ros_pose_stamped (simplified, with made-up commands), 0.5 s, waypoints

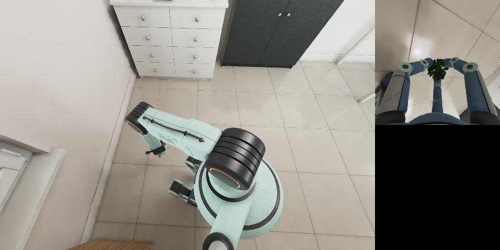R 369 -74 295, 20 -20 -96, 29 -92 26, 27, tips 0 -19 147, 16 10 145, -22 13 146. Base. Head -60 62. Camera 12 154 1397, 23 -41 -88, -87 -50 0
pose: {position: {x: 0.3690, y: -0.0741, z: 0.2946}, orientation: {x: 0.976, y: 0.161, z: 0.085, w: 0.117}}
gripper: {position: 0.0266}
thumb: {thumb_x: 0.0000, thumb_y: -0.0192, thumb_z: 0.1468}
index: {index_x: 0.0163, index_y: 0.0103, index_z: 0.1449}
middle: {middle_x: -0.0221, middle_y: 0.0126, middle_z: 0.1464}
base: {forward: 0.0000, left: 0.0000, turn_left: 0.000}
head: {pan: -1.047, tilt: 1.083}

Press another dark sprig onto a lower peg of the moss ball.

pose: {position: {x: 0.3707, y: -0.0742, z: 0.3427}, orientation: {x: 0.976, y: 0.161, z: 0.085, w: 0.117}}
gripper: {position: 0.0118}
thumb: {thumb_x: -0.0010, thumb_y: -0.0086, thumb_z: 0.1417}
index: {index_x: 0.0141, index_y: 0.0084, index_z: 0.1439}
middle: {middle_x: -0.0102, middle_y: 0.0006, middle_z: 0.1397}
base: {forward: 0.0001, left: -0.0001, turn_left: 0.000}
head: {pan: -1.045, tilt: 1.081}
